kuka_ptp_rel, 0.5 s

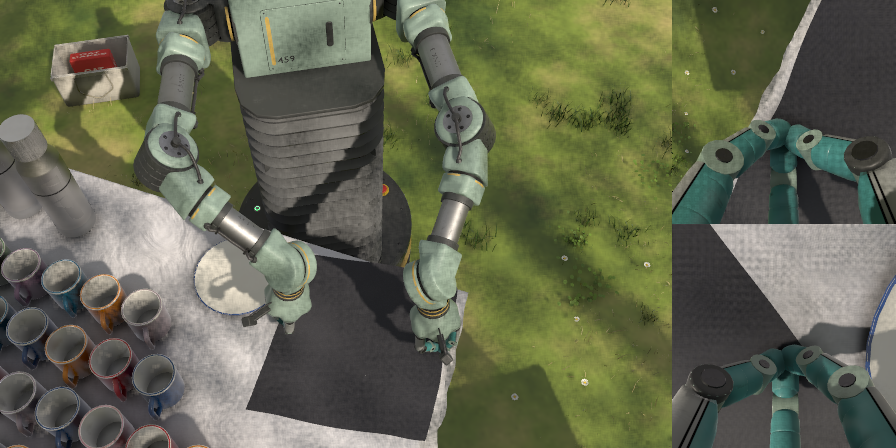R joints 93 13 -123 71 -100 82 30, 563 -122 20, -7 -12 -99, -100 0 7, 0, tips 0 -6 148, 7 1 149, -3 3 148. L joints 87 10 -116 44 -105 82 -49, 665 168 18, 7 12 -99, 50 -86 -7, 0, tips 0 8 146, 7 2 149, -2 -2 148. Torso joints 277. Camera 1194 -54 1278, -56 4 -83, 15 99 -5

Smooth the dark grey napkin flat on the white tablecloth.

R: PTP_REL {A1 2.97, A2 0.34, A3 0.45, A4 1.33, A5 0.95, A6 2.34, A7 -0.93}
R: SET_thumb({thumb_x 0.0, thumb_y -28.6, thumb_z 21.0})
R: SET_index({index_x 36.5, index_y 21.3, index_z 35.6})
R: SET_middle({middle_x -36.4, middle_y 21.5, middle_z 34.7})
L: PTP_REL {A1 3.18, A2 0.93, A3 -0.15, A4 3.02, A5 0.17, A6 2.30, A7 0.34}
L: GRIP(41.1)
L: SET_thumb({thumb_x 0.0, thumb_y 3.0, thumb_z 2.7})
L: SET_index({index_x 6.3, index_y -2.4, index_z 5.3})
L: SET_middle({middle_x -6.3, middle_y -3.8, middle_z 5.1})
